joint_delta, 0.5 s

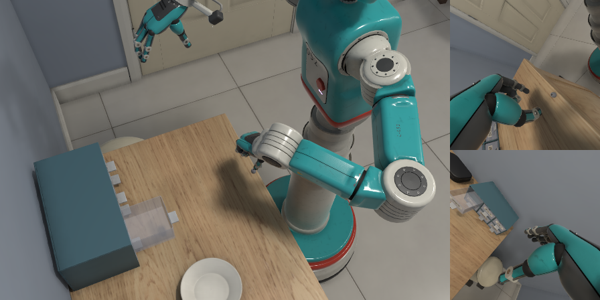R joints 128 3 -73 57 -105 101 -128, 415 14 297, 0 0 -100, 100 0 0, 63, tips 10 -8 81, 14 69 82, 3 70 83, -8 70 80, -19 69 68. L joints 80 70 -71 124 106 -63 -44, 297 127 63, 11 0 -99, 0 100 0, 16, tips 9 -13 82, 10 -49 83, 4 -29 49, -6 -27 44, -14 -26 40. Torso joints 259. Camera 555 582 842, -23 -52 -82, -92 40 0

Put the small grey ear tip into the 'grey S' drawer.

L480477485481514488513499i500500500m500500501r500500500l500500500
